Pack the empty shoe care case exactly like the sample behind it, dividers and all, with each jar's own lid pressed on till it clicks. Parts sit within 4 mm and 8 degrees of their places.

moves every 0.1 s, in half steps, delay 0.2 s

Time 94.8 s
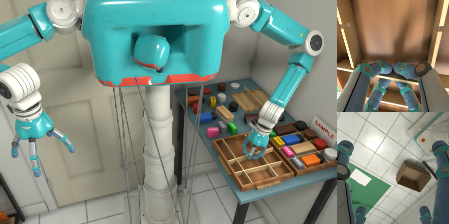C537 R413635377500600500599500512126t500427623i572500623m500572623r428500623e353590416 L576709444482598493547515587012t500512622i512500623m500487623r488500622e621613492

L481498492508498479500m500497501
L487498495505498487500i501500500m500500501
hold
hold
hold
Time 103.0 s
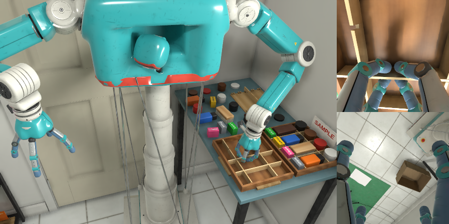C537 R413635377500600500599500512126t500427623i572500623m500572623r428500623e353590416 L572710442492600498547506588017t500515623i515500622m500485623r485500623e618619490

L503470506500502500500r497500501
L505464522500508500500m500500501
L513460543500518500500m500501500
L523470574500530498500
L532486601500542496500
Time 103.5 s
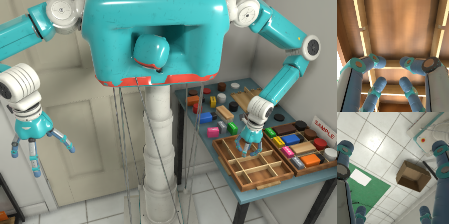C537 R413635377500600500599500512126t500427623i572500623m500572623r428500623e353590416 L574701447492600498553505585031t500522623i522500623m500478624r478500623e623611493

L536494616499548494500
L539496624499552494500
L540496626502552496500
L540496626502552496500
L539496624501552494500
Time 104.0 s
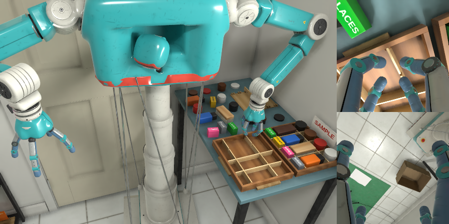C537 R413635377500600500599500512126t500427623i572500623m500572623r428500623e353590416 L584700478497600500584502554031t500522623i522500623m500478623r478500623e628593503

L541496624503552494500
L539496624503552494500
L540498626503552494500
L540498626503552494500
L541496624505552493500
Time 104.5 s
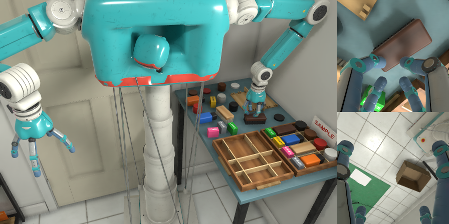C537 R413635377500600500599500512126t500427623i572500623m500572623r428500623e353590416 L594700508503600502599497514031t500522623i522500623m500478623r478500623e627583510

L541496624505550493500
R500498500 L539498620505550493500
L533500609505544495500e478504537
L527502589503536496500e485516522
L519502556502524498500e491516511
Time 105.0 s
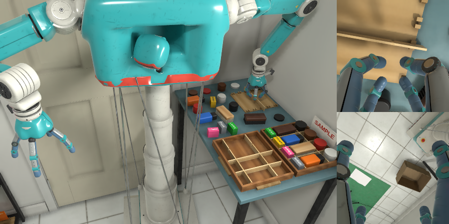C537 R413635377500600500599500512126t500427623i572500623m500572623r428500623e353590416 L607700543511599504593492463031t500522623i522500623m500478623r478500623e621579523

L511502527502512498500
hold
hold
L500498500
L500498500500502500500
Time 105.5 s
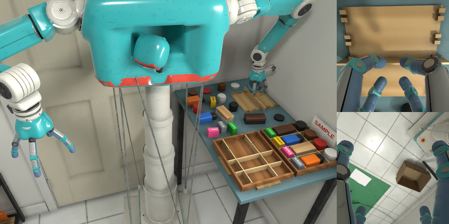C537 R413635377500600500599500512126t500427623i572500623m500572623r428500623e353590416 L609701551513599504588491453031t500522623i522500623m500478623r478500623e620582525

hold
L500496500500500500500
L500500500
L500516502500498500500
L500532502500496498500
L498540502
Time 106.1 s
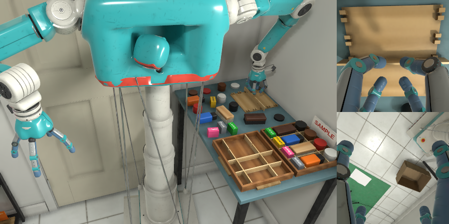C537 R413635377500600500599500512126t500427623i572500623m500572623r428500623e353590416 L609701551513599504587491452031t500522623i522500623m500478623r478500623e620582525

L498540502500498500500
L500530500
L500516498
L500504500
L500500502
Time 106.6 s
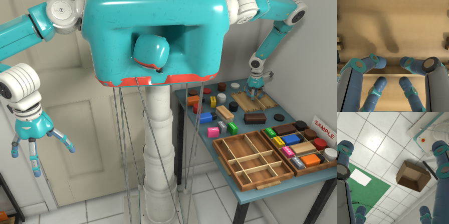C537 R413635377500600500599500512126t500427623i572500623m500572623r428500623e353590416 L609712552513599504588490454031t500522623i522500623m500478623r478500623e616591528

hold
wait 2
L500496500
Lt500495500i495500500m500505500r506500500
hold
Lt500495500i494500500m500505500
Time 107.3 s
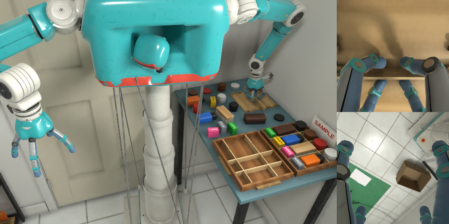C537 R413635377500600500599500512126t500427623i572500623m500572623r428500623e353590416 L609713552513599504588490454031t500522623i522500623m500478623r478500623e616591528

Lt500495500i494500500m500506500r506500500
Lt500495500i494500500m500505500r506500500
Lt500495500i494500500m500506500r506500500
Lt500495500i494500500m500506500r506500500
Lt500495500i494500500m500506500r507500500
